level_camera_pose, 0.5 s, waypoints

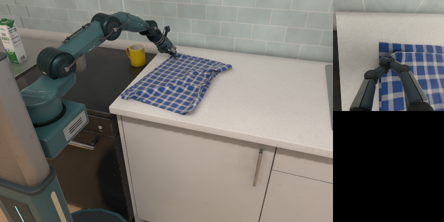R 8 619 1344, 47 76 44, 84 -23 -50, 0, tips 0 6 119, 10 -11 117, -10 6 125. Camera 699, -2 58 81, 100 4 0
R502655586547576544584477450000t500500500i500500500m500500500

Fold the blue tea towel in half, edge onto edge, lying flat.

R502653586547576544584477450000t500519484i500491493m500471483
